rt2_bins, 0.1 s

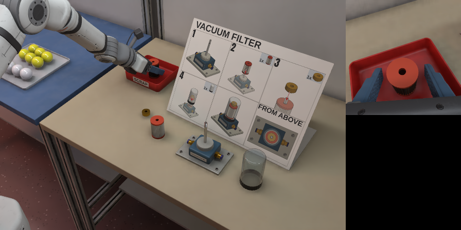R 823 -190 39, 62 -45 -64, -59 -81 0, 65. Base. Camera -204 -594 799, 71 24 -67, 29 -96 -3

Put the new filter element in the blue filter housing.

0 128 128 129 128 128 128 103 128 128 128
